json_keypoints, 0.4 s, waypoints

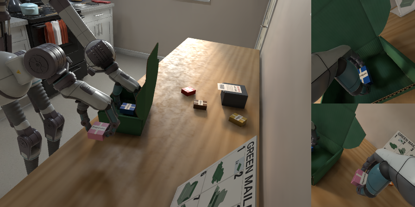R 735 -317 969, 4 1 -100, 97 22 4, 45, tips 21 24 153, 30 89 154, 6 90 154. L 705 -62 893, 4 0 -100, -97 -23 -4, 57, tips 21 -16 153, 30 -93 155, 6 -95 154. Base. Camera 1086 -780 1416, -29 80 -52, 92 38 7
{"right": {"points": [731.0, -318.1, 1089.2, 703.7, -324.3, 968.1, 767.0, -309.8, 970.5], "thumb": [21.4, 24.1, 153.1], "index": [30.1, 89.4, 154.3], "middle": [5.8, 89.6, 154.4]}, "left": {"points": [699.8, -62.0, 1013.1, 667.0, -70.4, 891.7, 742.1, -52.8, 894.7], "thumb": [21.4, -16.4, 153.3], "index": [30.3, -93.3, 154.5], "middle": [5.7, -94.6, 154.3]}, "base": [0.0, 0.0, 0.000]}

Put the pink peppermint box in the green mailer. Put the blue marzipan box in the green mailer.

{"right": {"points": [730.9, -318.2, 1088.7, 710.7, -322.7, 967.9, 759.9, -311.4, 969.7], "thumb": [22.5, 38.6, 150.9], "index": [29.9, 79.9, 152.4], "middle": [5.9, 84.3, 153.2]}, "left": {"points": [699.5, -61.6, 997.4, 673.8, -68.2, 876.3, 734.4, -54.1, 878.7], "thumb": [22.4, -31.2, 152.1], "index": [30.1, -84.0, 153.2], "middle": [5.8, -89.4, 153.2]}, "base": [0.2, 0.0, 0.000]}
